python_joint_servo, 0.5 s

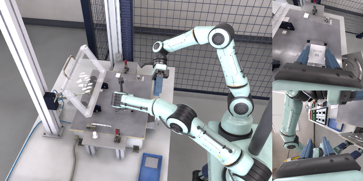R joints 6 16 -17 102 46 88 129, 359 -163 309, -3 92 -39, 22 -38 -90, 34. L joints -33 66 -18 52 44 57 93, 519 -219 180, 1 -70 -72, -100 -1 0, 52. Torso joints 340. Camera 332 656 1184, 10 -68 -73, -99 -15 0
right.servo_j([0.101, 0.272, -0.289, 1.775, 0.810, 1.531, 2.249])
right.gripper.move(0.034)
left.servo_j([-0.575, 1.143, -0.308, 0.904, 0.772, 0.993, 1.618])
left.gripper.move(0.052)
torso.move(0.340)

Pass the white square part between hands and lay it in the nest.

right.servo_j([0.101, 0.273, -0.289, 1.774, 0.809, 1.533, 2.249])
left.servo_j([-0.558, 1.220, -0.302, 0.854, 0.767, 0.978, 1.612])
left.gripper.move(0.042)
